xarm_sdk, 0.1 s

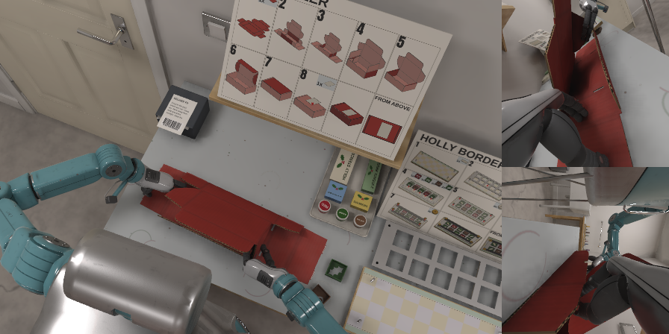R 336 -84 927, 72 38 -57, -30 92 24, 1, tips 13 32 125, 22 48 125, 5 48 123. L 374 222 877, 1 0 -100, -41 91 -1, 71, tips 15 -4 124, 21 -90 125, 4 -89 125. Base. Camera 24 -215 2281, 35 17 -92, 44 -90 0
right.set_servo_cartesian([336.1, -84.0, 926.8, 157.2, 51.5, 179.7])
right.set_gripper_position(10)
right.move_thumb(13.1, 31.6, 124.6)
right.move_index(21.7, 47.9, 124.8)
right.move_middle(4.7, 47.6, 123.4)
left.set_servo_cartesian([373.7, 222.2, 876.9, -179.5, 0.6, -156.0])
left.set_gripper_position(629)
left.move_thumb(15.5, -3.8, 124.2)
left.move_index(21.2, -90.2, 125.5)
left.move_middle(3.9, -89.5, 125.2)
base.move(0.0, 0.0, 0.0)

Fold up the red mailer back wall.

right.set_servo_cartesian([335.6, -83.1, 921.7, 157.3, 51.0, 180.0])
right.set_gripper_position(0)
right.move_thumb(21.1, 45.1, 120.7)
right.move_index(21.1, 44.8, 123.0)
right.move_middle(4.2, 46.4, 122.8)
left.set_servo_cartesian([372.8, 224.5, 865.0, -180.6, 0.1, -156.1])
left.set_gripper_position(627)
left.move_thumb(12.5, -5.8, 125.2)
left.move_index(21.2, -90.0, 125.5)
left.move_middle(3.0, -94.2, 127.1)
